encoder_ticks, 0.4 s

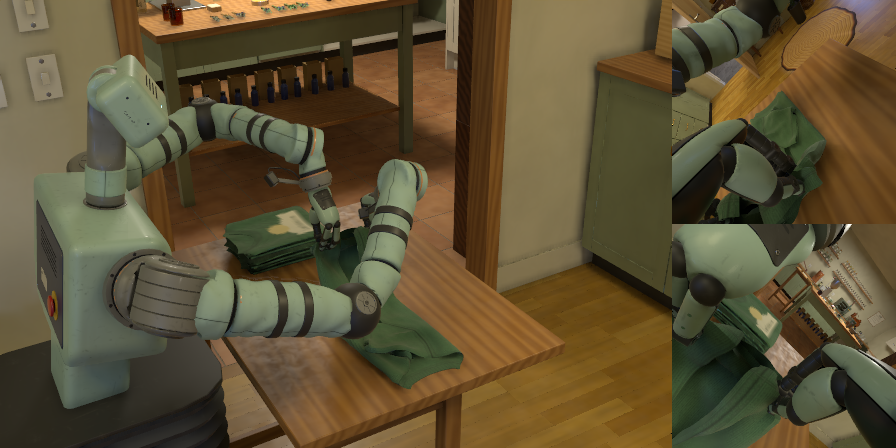R joints 75 21 -27 73 106 -96 -6, 581 31 155, 2 16 -99, 11 98 16, 0, tips 10 33 104, 18 39 105, 4 42 105. L joints 98 52 -73 105 121 -75 12, 473 35 154, -3 18 -98, -15 97 18, 1, tips 12 -27 105, 18 -40 105, 4 -41 105. Torso joints 188. Base. Camera -128 -1206 903, 40 79 -45, 88 -47 -5
2897,2287,1740,2882,3251,955,1984,0,10,33,104,18,39,105,4,42,105,3158,2644,1222,3243,3422,1200,2186,1,12,-27,105,18,-40,105,4,-41,105,188,0,0,2048

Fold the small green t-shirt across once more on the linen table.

2885,2326,1765,2901,3310,930,1968,0,18,69,82,14,15,90,4,28,97,3202,2590,1211,3202,3440,1174,2222,0,18,-66,83,15,-16,90,5,-27,97,188,0,0,2048
